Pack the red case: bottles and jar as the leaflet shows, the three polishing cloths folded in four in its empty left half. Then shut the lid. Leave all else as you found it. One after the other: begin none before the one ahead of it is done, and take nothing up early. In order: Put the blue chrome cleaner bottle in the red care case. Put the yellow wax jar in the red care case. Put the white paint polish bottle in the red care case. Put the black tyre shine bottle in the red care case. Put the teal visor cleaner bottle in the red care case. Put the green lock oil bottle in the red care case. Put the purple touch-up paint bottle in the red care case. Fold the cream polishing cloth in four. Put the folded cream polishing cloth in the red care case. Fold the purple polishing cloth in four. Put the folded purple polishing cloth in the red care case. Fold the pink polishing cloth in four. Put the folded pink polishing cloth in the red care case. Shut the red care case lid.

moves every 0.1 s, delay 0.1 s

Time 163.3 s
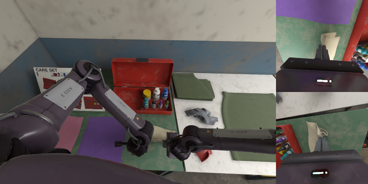C551 R542678301502592538493538408003e606570270 L499677304501592538506462592002e455572324 E517552

R499509485502500500500e506512488 L499509485502500500500
R499509485502500500500e504510491 L499509485502500500500
R499507488502500500500e502506495 L499507487502500500500
R499504492e502504495 L499505491
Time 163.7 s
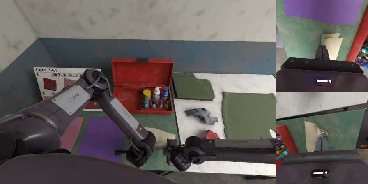C551 R541682295502591541494541409003e608575266 L499682298501591541506459591002e460579321 E517552

R499502496e501503497
L499500498
hold
R500499499
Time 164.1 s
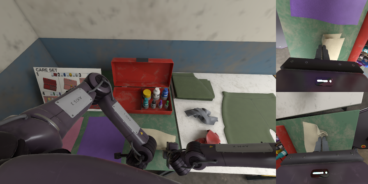C551 R541683293502591542494542409003e608576265 L499683296501591542506458590002e461581320 E517552

hold
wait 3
R499500500 L498500500
hold
hold
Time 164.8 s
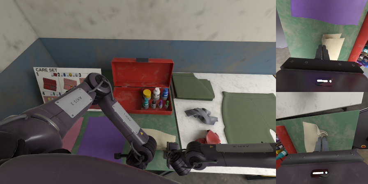C551 R541683293502591542493542409003e608576265 L499683296501591542506458591002e461581320 E517552

hold
R499500499501500500523 L499499499500500500524
hold
hold
hold
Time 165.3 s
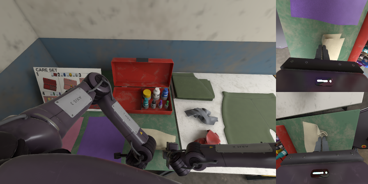C551 R541683293502591542493542410003e608576265 L499683296501591542506458591008e461581320 E517552

hold
hold
hold
L499500499
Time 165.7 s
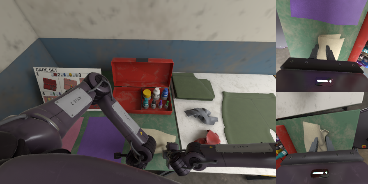C551 R541683293502591542493542410026e608576265 L499683296501591542506458591026e461581320 E517552

hold
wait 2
R499494496500500500505 L499494496501500500505
R499488493500500500506 L499489493e505499499
R500483490 L500484489500500500500e508497499
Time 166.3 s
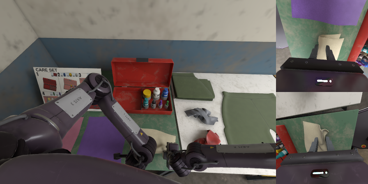C551 R541681292502591542493542410026e609576265 L498682295501591542506458590026e461581319 E517552

R499479488499500500507 L501479488500500500512e513493500
R501477491496500500500 L500478491498500500500e512483505
R502478497493499500509 L499478496495500500509e505472510
R505480504490499500500 L498479502491499501500e489465516
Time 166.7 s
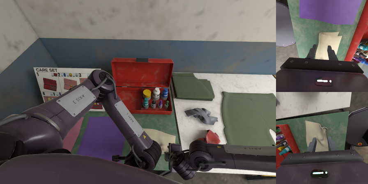C551 R541673289501592538494538408045e612574261 L499673292502592540506460591045e465578320 E517552

R507480509487500500509 L498480507487499501509e475460517
R507480511486500499500 L499480509485500501500e465463515
R507479511486500500509 L500479509485501500509e461469510
R508479510486500500500 L500479509485500500500
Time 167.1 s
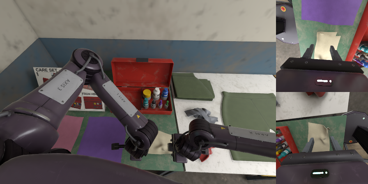C551 R545664292501598521495521402063e613570262 L498664294500598522506478597063e457562326 E517552

R508479509486500500505 L500479508486500500505
R506483508489500500500e495483512 L500483506489500500500
R504488506492500500500e495484511 L500488505492500500500
R502493502495500500500 L500493502
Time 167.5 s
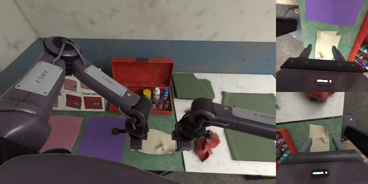C551 R548656296500600503494503400070e612563266 L499656298500600503506497600070e443553328 E517552

L499497500499500500500
hold
L500500499
hold
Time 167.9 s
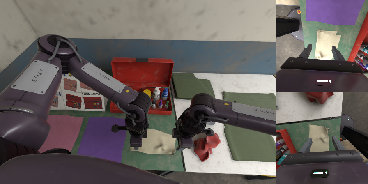C551 R549655296500600499494499400070e611560268 L499655298500600501506499600070e440552327 E517552

hold
hold
R500501501500501500503 L500501501500504500503
R500503502501502500494e498496503 L500502503500508500496
R500506503501503500500 L500504506500511500500
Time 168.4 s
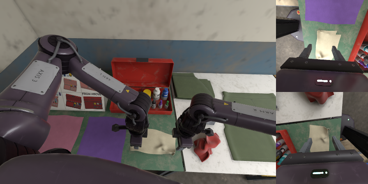C551 R549655297500600499493499400070e611561268 L499655299500600500510500599070e441552327 E517552

R501507503500504500490 L500506508500514500490
R501508504500505500500 L501506508500516500500
R501508504500505500490 L501506507500517500492
R502508503500504500500 L501506507500516500500
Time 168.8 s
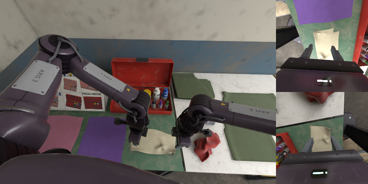C551 R549659299500600500487500401057e610561269 L499658303500600500532500595061e441551327 E517552

R501508504500504500496 L501506508500516500497e504495501
R501508504500504500500 L500506508500516500500
R501508504500505500496 L500506508500516500500
R501508504501505500500 L501506508500516500500
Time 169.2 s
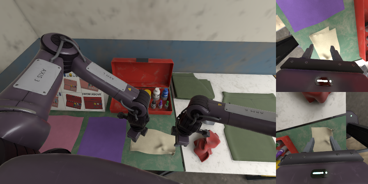C551 R550663301500600499480499402049e609563269 L500661306500600500554500584058e442551328 E517552

R501507504501504499497 L501506508500516500495
R501508503500504500500 L501506508500516500500
R501508504500505500496 L501506508501516500500
R501508504500505500500 L501505508501516500500e501504500
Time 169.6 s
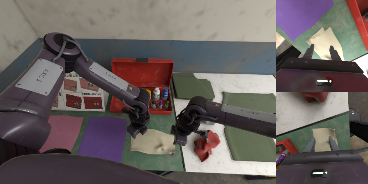C551 R551667303500600500473500404042e608565269 L500664310500600500574500568053e444550328 E517552

R501508504500504500500 L500505508500516500495e496507500
R501509503501503500500 L500506508500516500500
R500510502501502500500 L500507508500516500497
R500510501500501500500 L501506507500516500500e500506500
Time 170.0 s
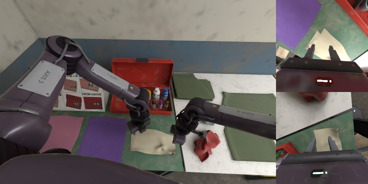C551 R551671305500600500468500405042e607568270 L501667314499600500588500547045e444552327 E517552

R501511501500501500503 L501506508500516499500e497510499
R500512501 L501508508500516500500e500507500
R500511501 L502510508500516500500e502511499
R500511500 L502515508500516500500e501514499
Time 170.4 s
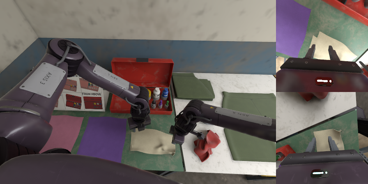C551 R551676306500600500467500406044e606570270 L501670318500600500597500524045e444554327 E517552

R500512500500500500495 L502520508500516500503e506516498
R500513500 L503522508500517500500e507516498
R500512501 L503521508501516499500e506518497
R500509500501500500505 L502518506501512499500
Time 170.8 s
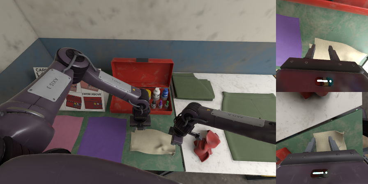C551 R552682306500600500467500406045e604573271 L503680322500600500600500499046e446561327 E517552

R500506500 L501512504500509500495
R500505499500500500500 L500508501500505500500
R500505499 L500506500
R500504499 L500505500500500500506
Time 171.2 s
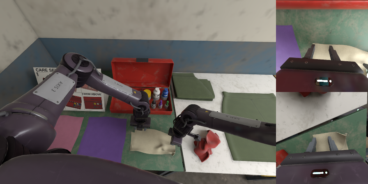C551 R552685307500600500467500406040e603575271 L503685324500600500599500487048e448565326 E517552

R499504499 L500504499e499508498
R499505499 L500504499e496511497
R500505499 L499504499e498508498
L499502499e500505499
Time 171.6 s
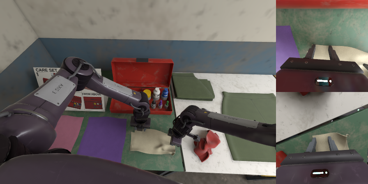C551 R552687307500600500467500406040e602576271 L503687324500600500599500487044e447569325 E517552

L499502499
hold
hold
R501499499500498499500
R502495499500497499500
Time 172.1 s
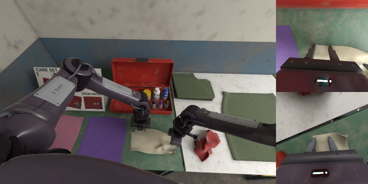C551 R552687307500600500467500406040e602576271 L504687324500600500599500487044e447569325 E517552

R503496499500494500500
R504497499500491500500
R504498499500489500500e500493503
R504499500501489500500
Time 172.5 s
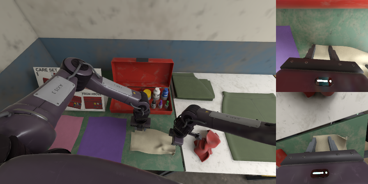C551 R553686307500600500476500403040e603574271 L503687324500600500599500487044e446569325 E517552

R503500499501492500500
R503499499500495500500
R502501500500497500500
R501504500
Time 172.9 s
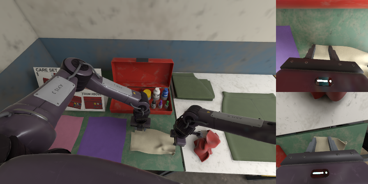C551 R555686307500600500488500401040e604573271 L503687324500600500599500487044e447569325 E517552

R499505499
R500504499
hold
hold
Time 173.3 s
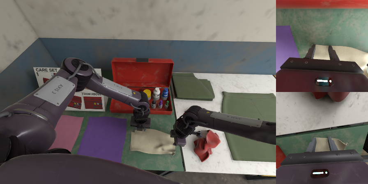C551 R555687307500600501490501401040e603573271 L503687324500600500599500487044e447569325 E517552

hold
hold
R500503499499500500494 L499503499500500500493
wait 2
L499503499500500500504
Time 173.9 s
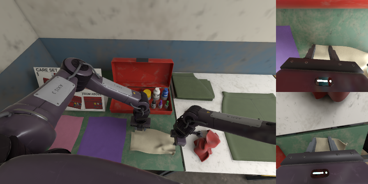C551 R555687307500600500490500401040e603573272 L503687325500600500599500487044e447569326 E517552

L499503499500500500497
R500503498500500499500
hold
hold
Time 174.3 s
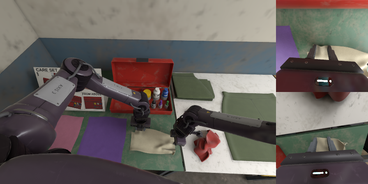C551 R555687308500600501490501401034e603573272 L504687324500600500599500487035e447569325 E517552

R501503498499500500494 L498503499501500501495
L499503499
R501503498500500500490 L500503499500500500492
R501503498500500499490 L501503498
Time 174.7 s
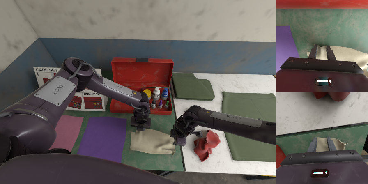C551 R555687307500600501490501401034e603573272 L504687324500600500599500487030e447570325 E517552

R501503498499501499490 L501503498500500500493
R501503497499501499491 L503503498
R501503497499500500490 L503503498500499501493
R501503497499500500490 L504503498
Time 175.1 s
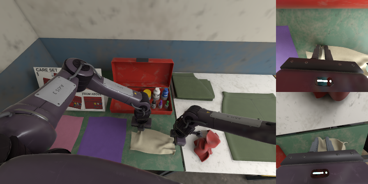C551 R555687307500600501489501401024e603573272 L505687324500600500599500487016e448570325 E517552

L503503499500500500495
L504503498500500500495
L503503498500500500500
R501503497500500499493 L504503498
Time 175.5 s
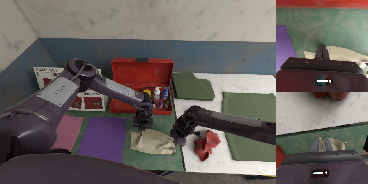C551 R555687307500600501489501401015e604573272 L507687324500600500599500488003e450570325 E517552

R501503497500500499493 L504503498
R501503498499500500493 L503503498
hold
R501503497499500500495
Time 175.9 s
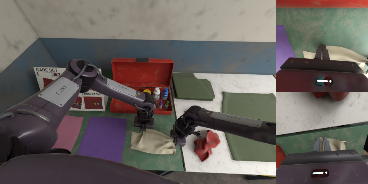C551 R555687307500600501489501401011e604573271 L508687324500600500599500488003e451570325 E517552

hold
R501503498500500499500 L501503499
hold
hold
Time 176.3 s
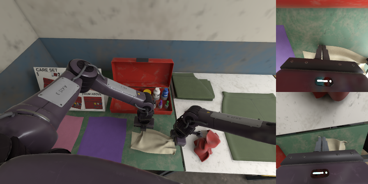C551 R555687307500600501490501401002e604573272 L508687324500600500599500488003e451571325 E517552

hold
R501499499 L500498498
R501495500 L499492497
R500490502 L498487497
R499487501 L497483496
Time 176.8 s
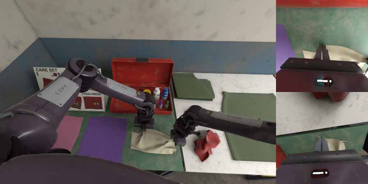C551 R555686307500600500490500401002e603573271 L508686323500600500599500488003e450570325 E517552

R498487500 L497483494
R498488499500499500500 L497483494
R498488497 L497485492500499500500
R499488496500498500500 L497486490500498500500
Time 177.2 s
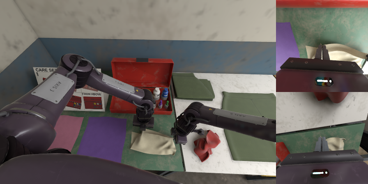C551 R555681308500600500490500400002e605570271 L507679321500600500599500488003e447566326 E517552

R498488495 L498486489500497500500
R498488494499498500500e501492502 L498486489500497500500
R498488493499498500500 L498486489500498500500
R498489493500498500500 L497486489500498500500
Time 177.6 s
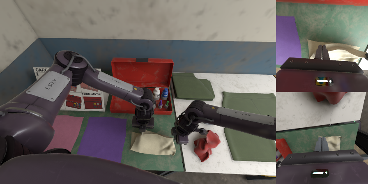C551 R554676306500600500492500400002e606567270 L506673318500600500600500491003e444563326 E517552

R499489493500498500500 L497487489500498500500
R499489493 L497487488500498500500
R498490491500499500500 L497487487500498500500
R498491490500499500500 L497488487500498500500e501492501
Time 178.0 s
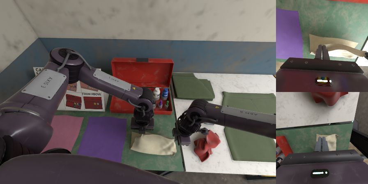C551 R554671303500600500495500400002e608565269 L505666312500600500600500494003e442561327 E517552

R498492490 L497490486e502493501
R498493489 L498491485e502498500
R498493488 L498492484
R498493489 L498492484
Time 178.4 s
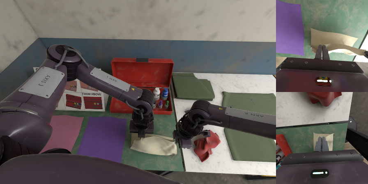C551 R553667299500600500496500400002e610563268 L504662307500600500600500496003e442559327 E517552

R498494488 L497492484
R498495487 L498493484
R498496487 L498494483
R499497488 L498495483
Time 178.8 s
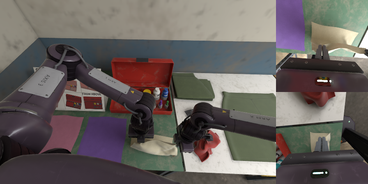C551 R552665294500600500496500400002e612562266 L503659300501600500600500496003e443558327 E517552

R499498487 L498497483
R498499487 L498499482
R498500486 L499500482
R499501487 L499500482
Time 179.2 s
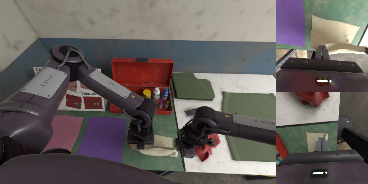C551 R552664289500600500496500400002e613563264 L503657293500600500600500496003e445559327 E517552

R499501489 L499500485
R499500492 L499500490
L499500494
hold
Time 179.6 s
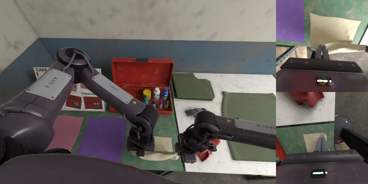C551 R551664284500600500496500400002e614563263 L503657287500600500600500496003e448561327 E517552

R500500499
Re499497502
hold
hold
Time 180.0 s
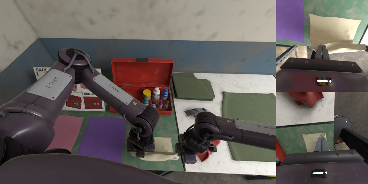C551 R552665284500600500496500400002e614563263 L503658286500600500600500496003e448561327 E517552

R499499499
hold
L499500500
R499501501 L499501502
R498502503 L499502505
R497503505 L498504508
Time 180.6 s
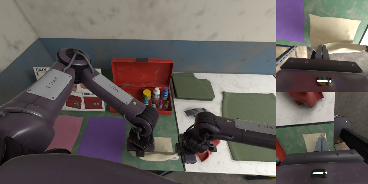C551 R552664284500600500496500400002e614563263 L503658287500600500600500496003e448561327 E517552

R497504507 L498506511500499501500
R497506508 L498507512
R497506507 L498507511500500500500
R498506506 L498509510
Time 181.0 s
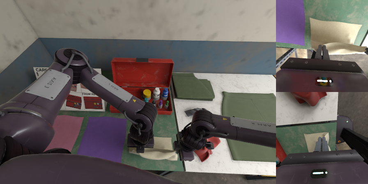C551 R551667287500600500496500400002e612564265 L502660291499600500600501497003e446562327 E517552

R498507505 L499510509
R498507505 L499510509
R498507505 L499509509
R499507506 L499510510e498500500
